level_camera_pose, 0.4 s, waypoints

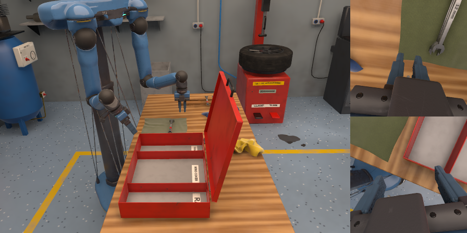R -266 690 1244, 39 90 22, 50 0 -87, 94. L 17 748 1557, 0 100 0, -100 0 5, 20. Base. Camera 834, -2 45 89, 100 4 0
R434672561539590522550500413094 L504687639500600500400500505020 B500500500

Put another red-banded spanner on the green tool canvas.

L519686659500600500400500505021
